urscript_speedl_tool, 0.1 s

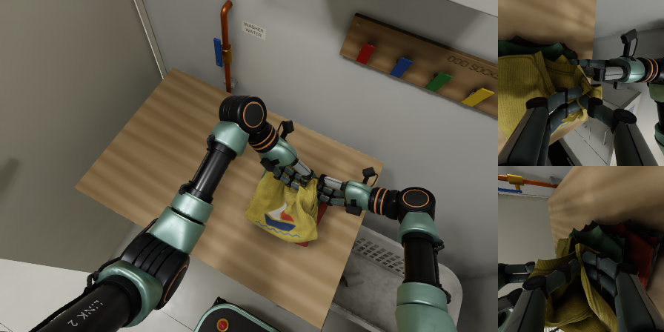R 180 714 261, -75 52 40, 46 85 -25, 4, tips 0 -10 144, 12 10 145, -12 12 145. L 135 652 248, 59 75 -30, 65 -66 -36, 0, tips 0 5 142, 12 -7 144, -12 -7 145. Base. Camera 1608, 2 91 40, 100 -2 0

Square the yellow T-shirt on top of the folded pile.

speedl(in_tool([0.014, -0.002, 0.008, -0.03, 0.00, -0.02]), a=5) # right
rq_move(255) # right
set_thumb([0.000, 0.000, 0.000]) # right
set_index([0.000, 0.000, 0.000]) # right
set_middle([0.000, 0.000, 0.000]) # right
speedl(in_tool([-0.002, 0.020, 0.019, 0.00, 0.00, 0.00]), a=5) # left
rq_move(255) # left
set_thumb([0.000, 0.000, 0.000]) # left
set_index([0.000, 0.000, 0.000]) # left
set_middle([0.000, 0.000, 0.000]) # left
set_base([0.000, 0.000, 0.00])
